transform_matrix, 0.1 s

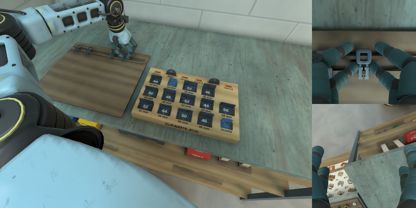R 332 -370 186, 0 0 -100, 0 100 0, 112, tips 19 -66 131, 19 66 131, -19 66 131, -19 -66 131. L 496 494 30, 18 6 -98, 34 -94 0, 29, tips 19 23 131, 19 -23 131, -19 -16 132, -19 15 132. Base. Head 36 56. Camera 110 42 466, 45 33 -83, 59 -81 0
right matrix: -1.000 0.000 -0.002 0.332 0.000 1.000 -0.001 -0.370 0.002 -0.001 -1.000 0.186; gripper: 0.112; thumb: 0.019 -0.066 0.131; index: 0.019 0.066 0.131; middle: -0.019 0.066 0.131; ring: -0.019 -0.066 0.131
left matrix: 0.924 0.341 0.176 0.496 0.335 -0.940 0.061 0.494 0.186 0.003 -0.983 0.030; gripper: 0.029; thumb: 0.019 0.023 0.131; index: 0.019 -0.023 0.131; middle: -0.019 -0.016 0.132; ring: -0.019 0.015 0.132
base: 0.000 0.000 0.000
head: 0.628 0.976

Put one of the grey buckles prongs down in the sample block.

left matrix: 0.923 0.341 0.179 0.496 0.335 -0.940 0.063 0.494 0.190 0.002 -0.982 0.030; middle: -0.019 -0.008 0.128; ring: -0.019 0.006 0.129
